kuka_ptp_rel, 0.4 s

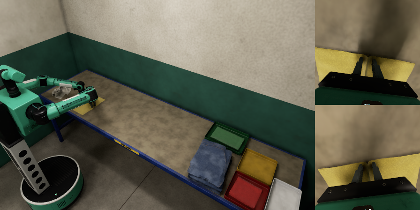R joints 90 16 -117 76 97 -63 -32, 656 -71 14, 0 1 -100, -100 0 0, 28. L joints 73 19 -89 76 75 -81 -33, 655 63 15, 0 -1 -100, 100 -1 0, 28. Torso joints 637. Base. Camera -439 -1634 1470, 64 44 -63, 56 -83 0

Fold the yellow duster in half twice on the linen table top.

R: PTP_REL {A1 -0.18, A2 0.08, A3 0.10, A4 -0.11, A5 0.02, A6 0.16, A7 -0.14}
R: GRIP(16.8)
L: PTP_REL {A1 0.02, A2 0.01, A3 -0.06, A4 -0.01, A5 -0.06, A6 -0.09, A7 -0.05}
L: GRIP(16.9)
